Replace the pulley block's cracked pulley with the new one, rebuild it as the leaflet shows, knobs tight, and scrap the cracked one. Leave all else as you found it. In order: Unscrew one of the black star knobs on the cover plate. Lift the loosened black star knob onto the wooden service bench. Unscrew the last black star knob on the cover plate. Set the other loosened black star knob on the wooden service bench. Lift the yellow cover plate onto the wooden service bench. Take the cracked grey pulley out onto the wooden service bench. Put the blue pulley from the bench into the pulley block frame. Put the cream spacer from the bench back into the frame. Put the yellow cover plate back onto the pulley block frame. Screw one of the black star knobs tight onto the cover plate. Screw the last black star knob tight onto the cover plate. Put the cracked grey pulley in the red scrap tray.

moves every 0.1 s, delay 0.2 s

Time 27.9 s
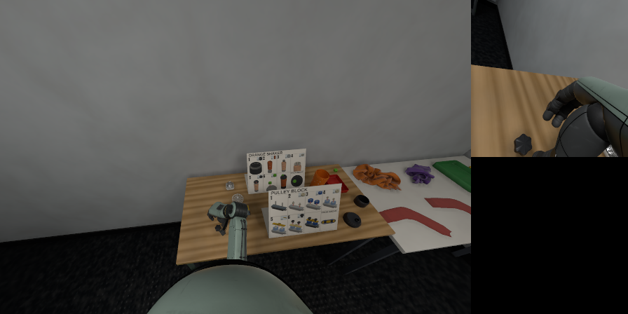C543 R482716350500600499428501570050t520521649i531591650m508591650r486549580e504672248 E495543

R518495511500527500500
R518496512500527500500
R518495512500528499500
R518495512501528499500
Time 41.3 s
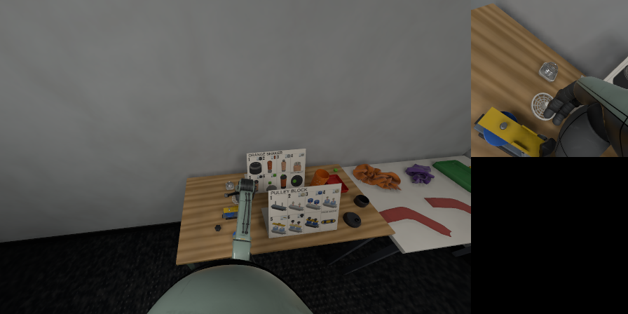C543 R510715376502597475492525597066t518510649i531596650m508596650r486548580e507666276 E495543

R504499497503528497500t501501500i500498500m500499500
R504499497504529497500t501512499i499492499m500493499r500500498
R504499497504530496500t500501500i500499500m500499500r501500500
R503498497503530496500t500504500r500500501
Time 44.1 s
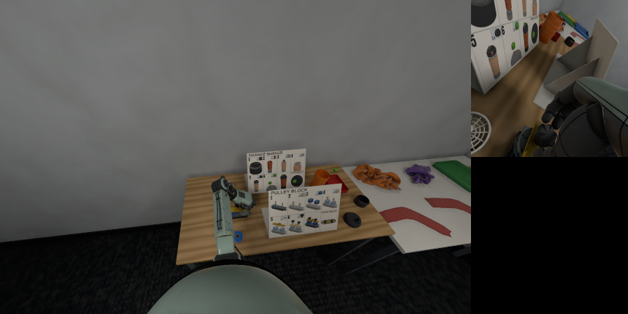C543 R515718372499600500600501507033t520529649i531581650m508582650r487548580e498664281 E495543

Rt500499499i500499499m500495500
Rt500508498i499495499m500497499
Rt501519495i498491497m500494497r500500497
Rt502528492i498487496m500490495r500500496
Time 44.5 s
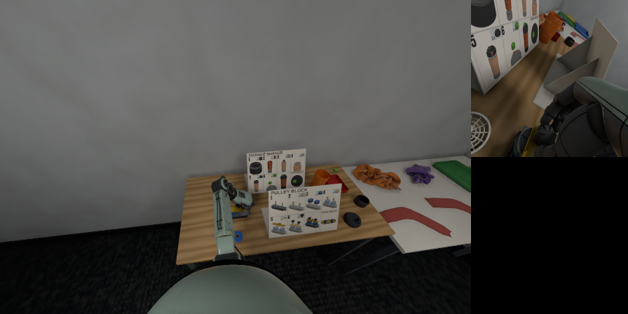C543 R515718372499600500600501507030t520529649i531579650m508578650r487548580e498664281 E495543

Rt503529492i498486496m499489496
R500499500500497500500r500500496
R500500500500482500500
R501500501500466500500t502527492r500500497
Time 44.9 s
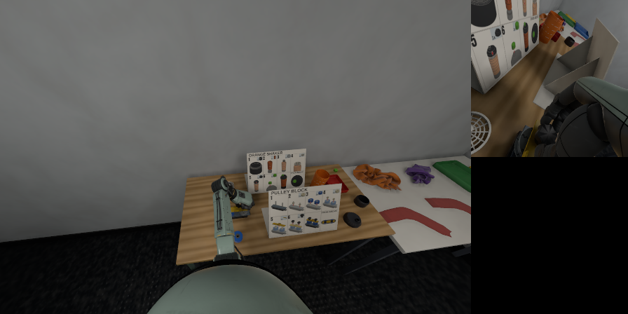C543 R515718372499600500600501508028t520531649i531579650m507578650r487548575e498664280 E495543

R501500500500461500500r500501497
R501500500501462500500
R501500500501465501500r500501497
R501500500500467501500
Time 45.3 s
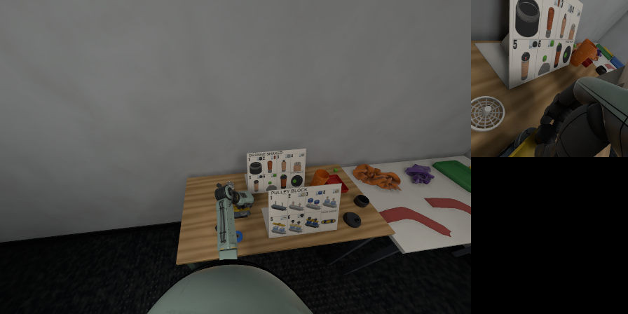C543 R515718372499600499577501564028t519531649i531578650m507578650r487549571e501669266 E495543

R500500500500468500500m500489495r500501497
R500500500501469500500
R500500499501471501500
R501500499501472501500r500501499
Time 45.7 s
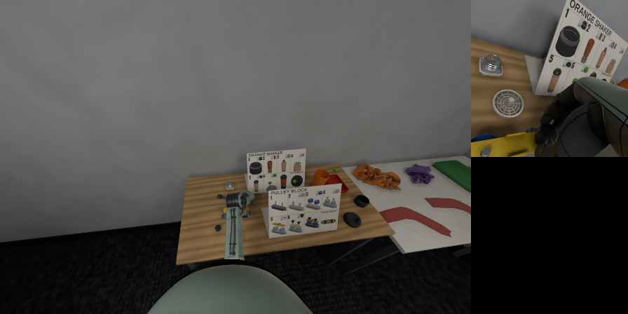C543 R515718372500600498544502590027t519531649i531578650m507578650r487550568e504670258 E495543

R501501500501472500500
R501500501500472500500
R500500500500472501500
R500500500500471501500
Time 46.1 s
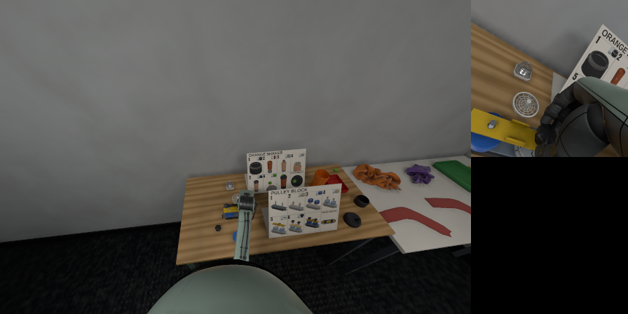C543 R515718372501600499502501600027t519531649i531578650m507578649r487551567e506670258 E495543

R501500500500469501500
R501501500500468501500
R500501500499467501500
R499500500499465500500
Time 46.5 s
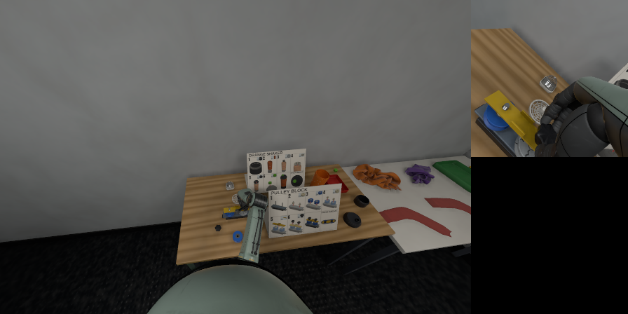C543 R515718372501600500452501587027t519531649i531578650m507578649r487551567e510669264 E495543

R500500500499464500500
R501497501499474501500
R501493501499489501500
R500492500
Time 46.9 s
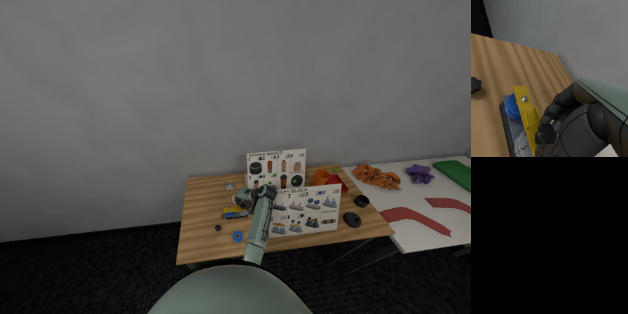C543 R516717372501600500419501559027t519531649i531578650m507578649r487551567e515665276 E495543

hold
hold
hold
R499490500
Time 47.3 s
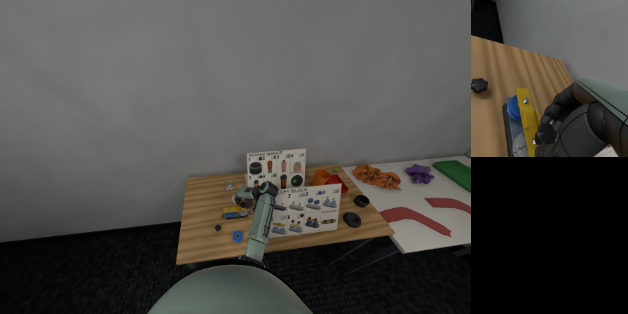C543 R516716372501600499419501559027t519531649i531578650m507578649r487551567e516665278 E495543

R497480499
R490482498500499500500
R480491497500498500500
R467499496500497500500
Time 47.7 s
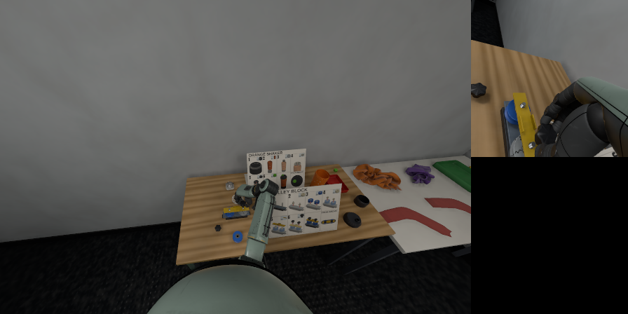C543 R512709371501600499419501558027t519531649i531578650m507578649r487551567e515665278 E495543

R456504495500497500500
R451506495500497500500
R450507495500496501500
R450506494500496501500
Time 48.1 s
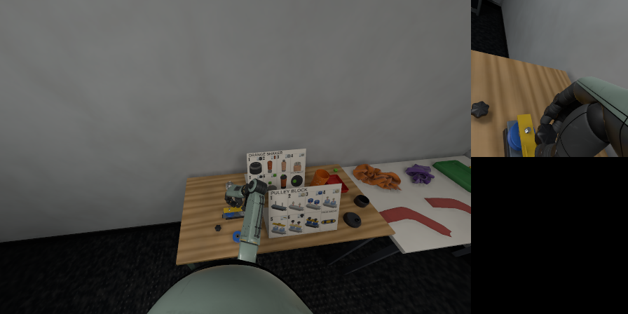C543 R493711369501600499416502554027t519531649i531578650m507578649r487551567e509666274 E495543

R449507492500496501500
R450507492500496501500
R454508493500496501500
R462515495
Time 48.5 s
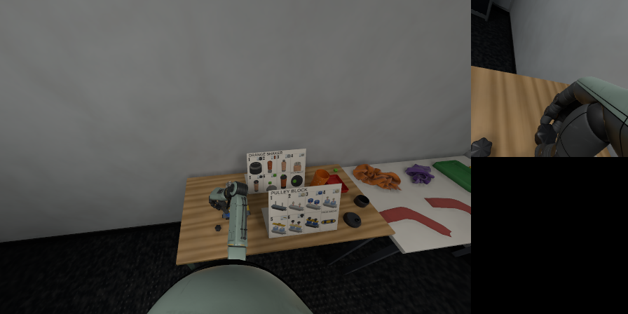C543 R474714366501600499413502549027t519531649i531578650m507578649r487551567e503667271 E495543

R472523497500498501500
R485533498
R495539500
R499536500i498485495
